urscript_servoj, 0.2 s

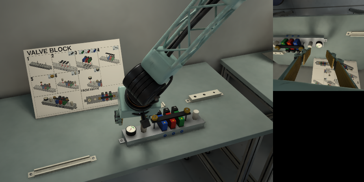R joints 18 33 111 127 -44 -57, 666 -408 134, -10 -55 -83, 99 -16 -1, 75. Torso joints 24. Camera 928 338 823, -28 -76 -58, -94 34 1
servoj([0.3209, 0.5801, 1.9409, 2.2136, -0.7627, -0.9952])
rq_move(147)
set_torso([0.024])

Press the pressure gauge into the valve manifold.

servoj([0.2989, 0.5341, 1.9157, 2.2808, -0.8237, -1.0635])
rq_move(137)
